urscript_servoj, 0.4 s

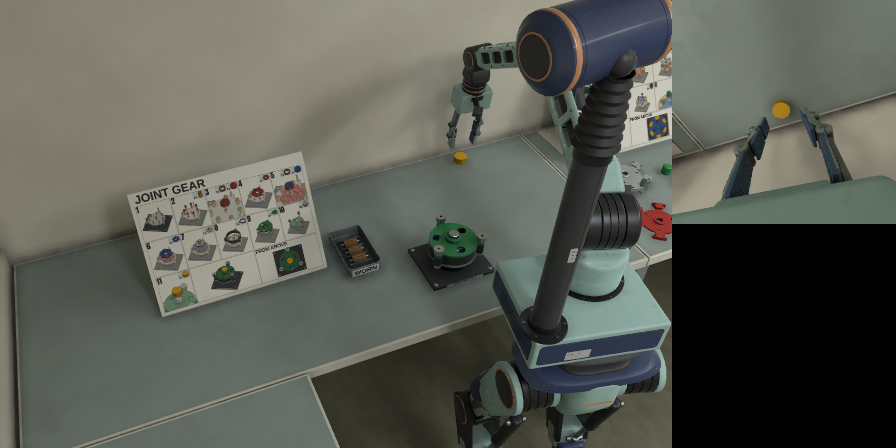R joints 8 62 20 59 -21 54 4, 717 28 93, 13 2 -99, -14 99 0, 56. Torso joints 396. Base. Camera -816 629 1224, 73 -11 -67, -16 -99 -2
servoj([0.1326, 1.0882, 0.3512, 1.0353, -0.3668, 0.9414, 0.0728])
rq_move(151)
set_torso([0.396])
set_base([0.000, 0.000, 0.0000])

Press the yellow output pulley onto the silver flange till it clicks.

servoj([0.1328, 1.1823, 0.3541, 0.9547, -0.3820, 0.9142, -0.0057])
